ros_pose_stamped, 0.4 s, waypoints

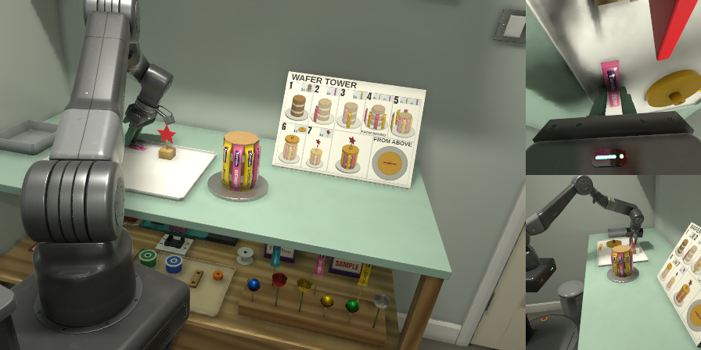R 631 407 24, -16 40 -90, -98 -16 11, 23. Base. Camera -304 -429 561, 82 33 -46, 41 -91 9
pose: {position: {x: 0.6313, y: 0.4067, z: 0.0240}, orientation: {x: -0.734, y: 0.642, z: 0.199, w: 0.100}}
gripper: {position: 0.0234}
base: {forward: 0.0000, left: 0.0000, turn_left: 0.000}

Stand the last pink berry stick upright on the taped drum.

pose: {position: {x: 0.5780, y: 0.3512, z: 0.1194}, orientation: {x: -0.776, y: 0.630, z: -0.010, w: 0.003}}
gripper: {position: 0.0182}
